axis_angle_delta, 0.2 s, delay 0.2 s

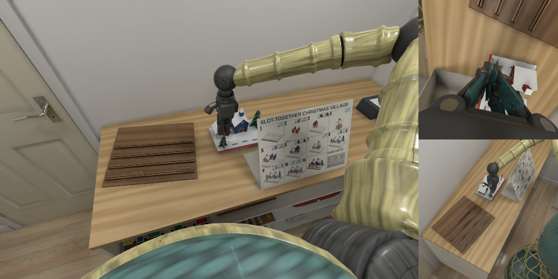R 622 -317 153, -10 3 -100, 97 -21 -10, 2. Base. Head -24 49. Camera 122 -33 741, 61 -26 -75, -40 -92 0

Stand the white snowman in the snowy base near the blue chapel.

position: 0.6 -9.5 -1.1; rotation: -0.04 0.77 0.64 2.9; gripper: 0.0
base: 0.0 0.0 0.0
